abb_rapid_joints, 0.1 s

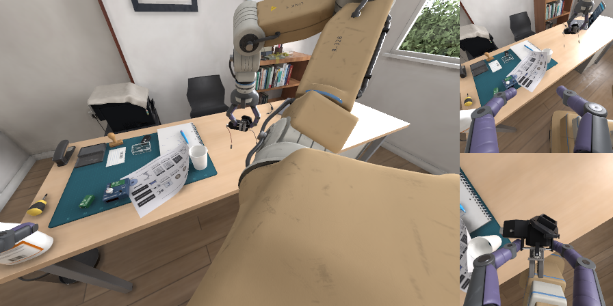R joints 27 133 -27 123 -71 22 -80, 200 -580 215, 4 -20 -98, -98 -18 0, 45, tips 0 -30 146, 0 31 146. L joints 143 22 -126 115 -1 13 -147, 375 -48 329, 14 -81 -57, -99 -16 -1, 67, tips 0 42 146, 0 -42 146. Torso joints 394. Camera 61 -80 530, 27 -69 -67, -93 -36 0
T_ROB_R: MoveAbsJ [26.7,132.7,-26.5,123.4,-71.1,21.6,-80.2], vmax, fine, tool0;
T_ROB_R: g_MoveTo 44.7;
T_ROB_R: Set_thumb [0.0,-30.1,145.5];
T_ROB_R: Set_index [0.0,31.2,146.2];
T_ROB_L: MoveAbsJ [142.6,21.6,-126.2,114.8,-1.2,13.1,-147.4], vmax, fine, tool0;
T_ROB_L: g_MoveTo 67.2;
T_ROB_L: Set_thumb [0.0,42.3,145.5];
T_ROB_L: Set_index [0.0,-41.5,146.5];
Set_torso [394.4];

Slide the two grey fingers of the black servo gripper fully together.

T_ROB_R: MoveAbsJ [38.7,135.5,-39.7,131.6,-70.6,15.5,-82.5], vmax, fine, tool0;
T_ROB_R: g_MoveTo 30.1;
T_ROB_R: Set_thumb [0.0,3.9,131.2];
T_ROB_R: Set_index [0.0,-16.8,122.4];
T_ROB_L: MoveAbsJ [142.6,21.6,-126.2,114.8,-1.3,13.0,-147.3], vmax, fine, tool0;
T_ROB_L: g_MoveTo 67.7;
T_ROB_L: Set_thumb [0.0,42.4,145.5];
T_ROB_L: Set_index [0.0,-41.9,146.5];
